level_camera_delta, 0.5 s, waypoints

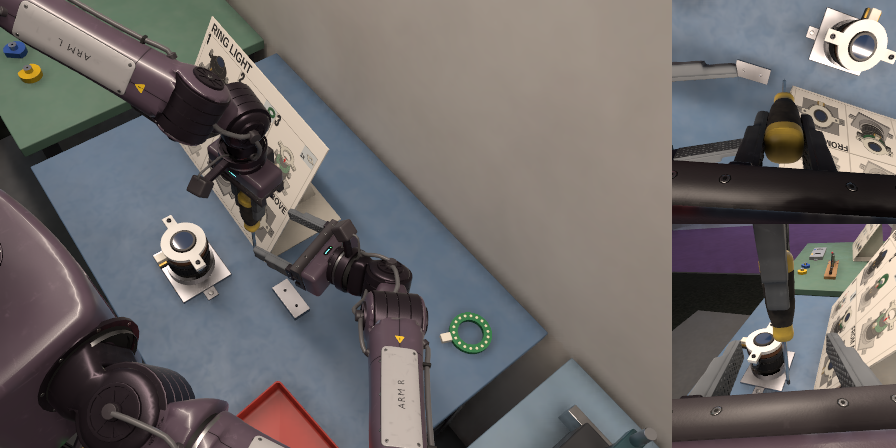R -62 811 487, -79 25 56, 58 0 81, 78. L -108 776 520, -2 100 0, -75 -1 66, 29. Base. Camera 1937, 3 85 53, 100 -4 0

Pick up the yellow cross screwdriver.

R495524494500500501502 L487494499500543500471 B500500500
